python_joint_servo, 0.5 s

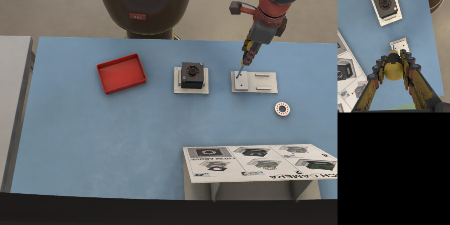R joints -44 9 34 91 -1 46 -35, 424 377 226, 0 -2 -100, -98 17 0, 30. Torso joints 327. Base. Camera 934 202 1029, -35 -3 -94, -13 99 1
arm.servo_j([-0.769, 0.157, 0.591, 1.595, -0.015, 0.807, -0.616])
arm.gripper.move(0.030)
torso.move(0.327)
base.move(0.000, 0.000, 0.000)

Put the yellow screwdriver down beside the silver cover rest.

arm.servo_j([-0.799, 0.225, 0.623, 1.556, -0.005, 0.739, -0.377])
arm.gripper.move(0.000)
